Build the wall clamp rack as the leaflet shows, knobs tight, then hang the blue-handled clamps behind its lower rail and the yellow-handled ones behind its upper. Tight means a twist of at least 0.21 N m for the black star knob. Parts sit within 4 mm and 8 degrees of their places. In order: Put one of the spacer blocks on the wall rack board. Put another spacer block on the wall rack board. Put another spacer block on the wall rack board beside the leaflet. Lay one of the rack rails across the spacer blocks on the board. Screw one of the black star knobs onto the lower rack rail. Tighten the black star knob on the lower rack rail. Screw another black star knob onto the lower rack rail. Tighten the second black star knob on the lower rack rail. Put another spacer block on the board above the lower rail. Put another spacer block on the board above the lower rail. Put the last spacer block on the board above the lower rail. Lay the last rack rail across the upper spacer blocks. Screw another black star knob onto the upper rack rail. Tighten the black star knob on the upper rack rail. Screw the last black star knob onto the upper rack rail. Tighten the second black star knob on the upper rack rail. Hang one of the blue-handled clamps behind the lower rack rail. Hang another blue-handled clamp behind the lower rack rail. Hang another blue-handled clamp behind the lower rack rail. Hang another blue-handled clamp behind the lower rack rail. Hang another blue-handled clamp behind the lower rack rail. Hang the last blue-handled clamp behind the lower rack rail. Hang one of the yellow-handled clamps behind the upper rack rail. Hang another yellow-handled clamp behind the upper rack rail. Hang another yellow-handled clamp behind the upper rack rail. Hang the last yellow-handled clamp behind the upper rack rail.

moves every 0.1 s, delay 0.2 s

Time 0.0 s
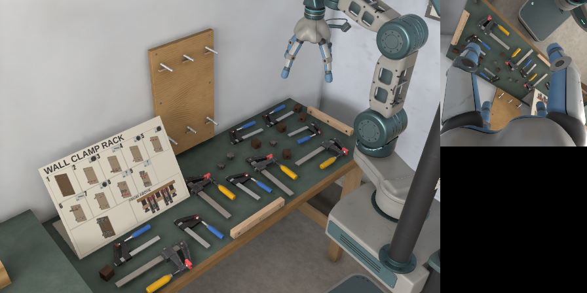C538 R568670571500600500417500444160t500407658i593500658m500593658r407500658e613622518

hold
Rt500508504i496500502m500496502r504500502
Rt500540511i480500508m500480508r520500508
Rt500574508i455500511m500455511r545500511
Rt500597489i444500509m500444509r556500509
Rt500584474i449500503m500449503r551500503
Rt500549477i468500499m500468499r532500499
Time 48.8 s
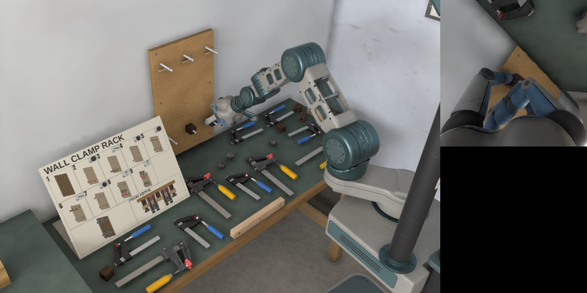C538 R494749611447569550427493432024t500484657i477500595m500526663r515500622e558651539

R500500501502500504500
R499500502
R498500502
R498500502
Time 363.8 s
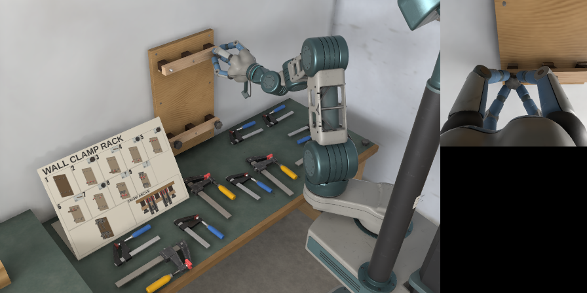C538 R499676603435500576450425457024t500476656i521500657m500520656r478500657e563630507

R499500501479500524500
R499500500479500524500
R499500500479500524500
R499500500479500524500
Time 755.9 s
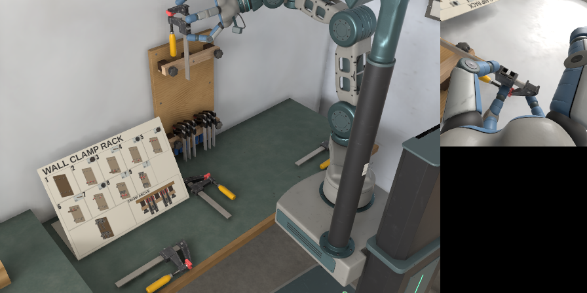C538 R474634575404526489472410534083t500450657i623500638m500552657r474500661e589626543

R498502502
R499503502500499501500
R500505502
R500505501
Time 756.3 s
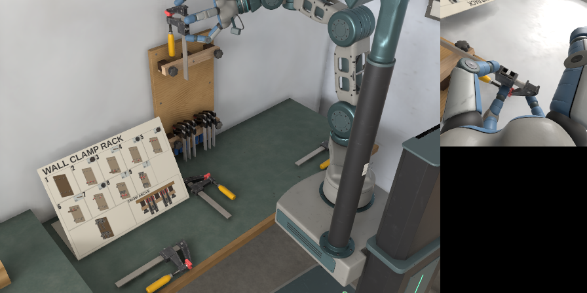C538 R473636576404525488473410533083t500450657i623500638m500552657r474500661e588626544

R501504499
R501505499
R501505500
R500505500
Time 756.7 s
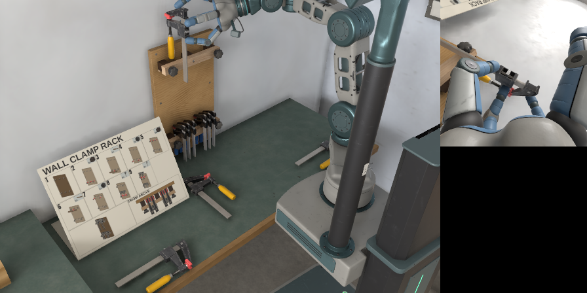C538 R473638576404525488473410533083t500450657i623500638m500552657r474500661e588626544

R500505500
R501505500
R501504500
R501504500
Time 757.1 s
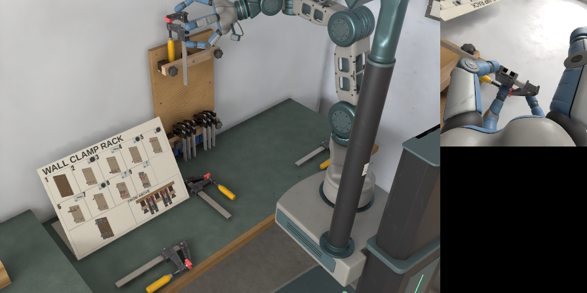C538 R473641576404525488473410533083t500450657i623500638m500552657r474500661e588626544

R500505500
R500505500
R500505499
R501505499
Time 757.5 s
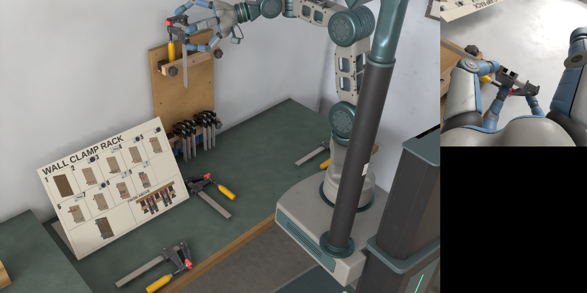C538 R473643576404525488473410533083t500450657i623500638m500552657r474500661e588626544

R501505500
R500505500
R500505499
R500505499
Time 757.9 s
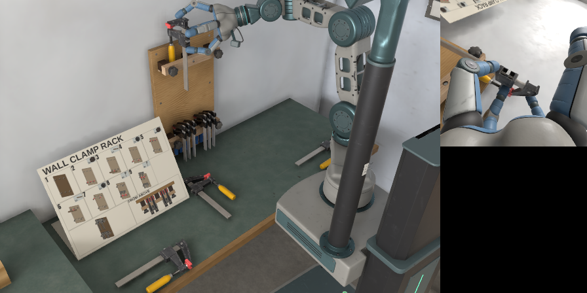C538 R473646576404525488473410533083t500450657i623500638m500552657r474500661e588626544

R501504500
R501504500
R500505500
R500505500
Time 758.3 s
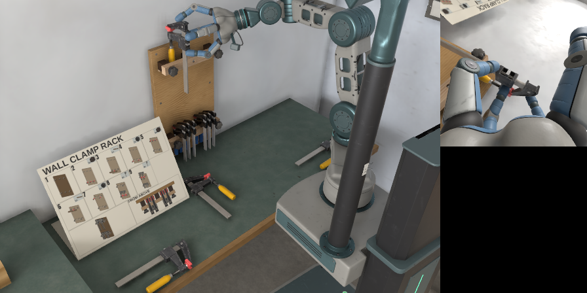C538 R473648576404525488473410533083t500450657i623500638m500552657r474500661e589626544

R501505500
R501505500
R501505500
R500505500
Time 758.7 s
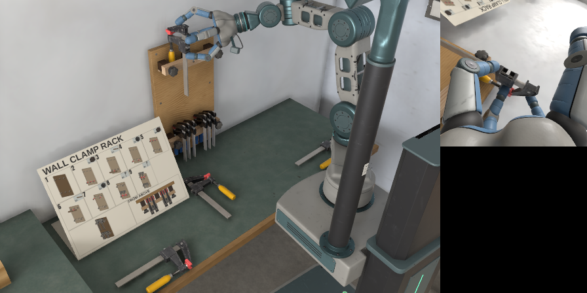C538 R473651576404525488473410533083t500450657i623500638m500552657r474500661e588626544

R500505500
R500505500
R501505500
R501504500
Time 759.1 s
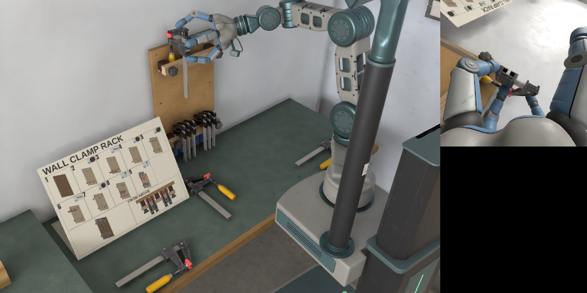C538 R473653576404525488473410533083t500450657i623500638m500552657r474500661e588626545

R501504499
R500505499
R500505499
R501505500
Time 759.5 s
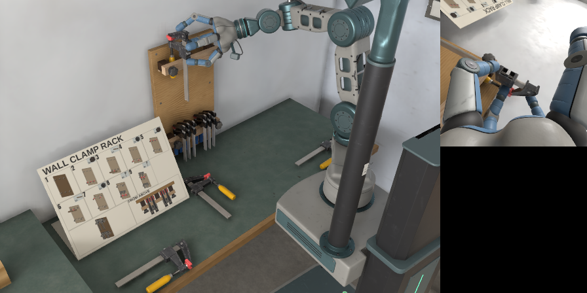C538 R473656576404525488473410533083t500450657i623500638m500552657r474500661e588627545

R501504500
R500504500
R500505499
R500505499
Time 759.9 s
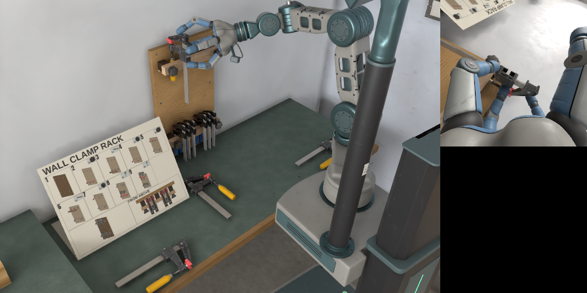C538 R473659576404525488473410533083t500450657i623500638m500552657r474500661e588627546

R501505500
R501505500
R501505500
R500505500
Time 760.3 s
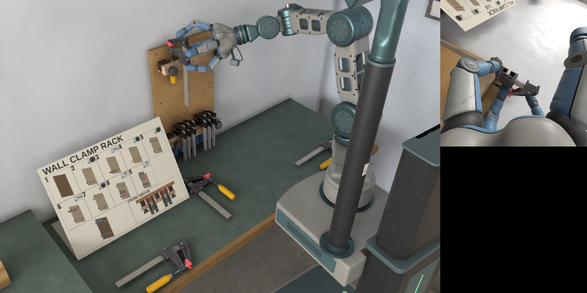C538 R473661576404525488473410533083t500450657i623500638m500552657r474500661e588627546

R500505500
R500505500
R500504500
R500504501
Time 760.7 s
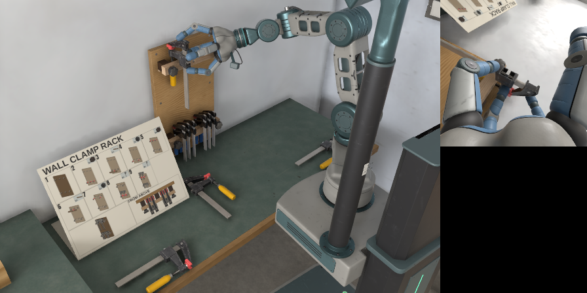C538 R473663576404525488473410533083t500450657i623500638m500552657r474500661e587627547

R500504501
R500503501
R500501500
R500501500
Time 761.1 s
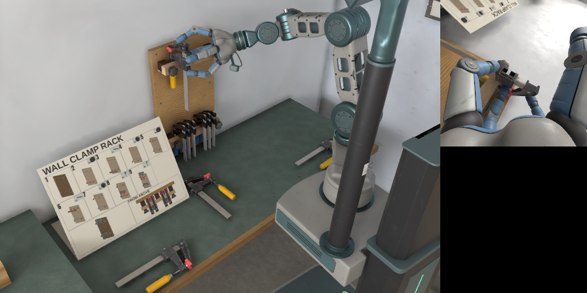C538 R473666576404525488473410533083t500450657i623500638m500552657r474500661e586628547

R500501500
R500501500
hold
R501500499
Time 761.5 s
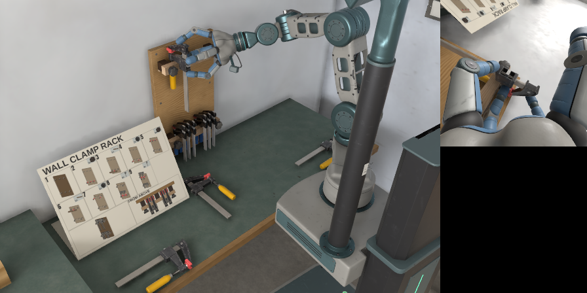C538 R473666577404525488473410533083t500450657i623500638m500552657r474500661e586628548

R501501500
R501501500
R500501500
hold
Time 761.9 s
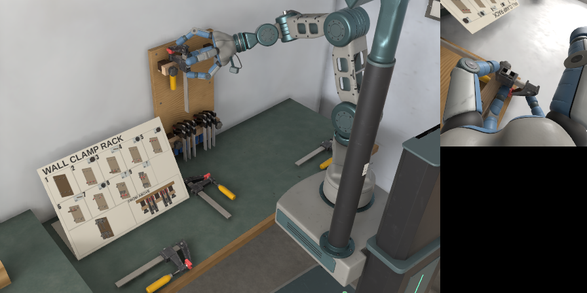C538 R473667577404525488473410533083t500450657i623500638m500552657r474500661e586628548

R500501499
R500502499
R500499500
R500499500500500500500
hold
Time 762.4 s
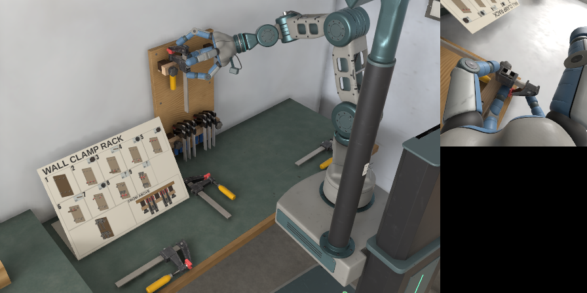C538 R473667576404524488473409533083t500450657i623500638m500552657r474500661e586628548

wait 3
Rt500497500m500492499r494500500
Rt500480499m500513500
Rt500478499r494500499
Rt500479498m500513500r496500500
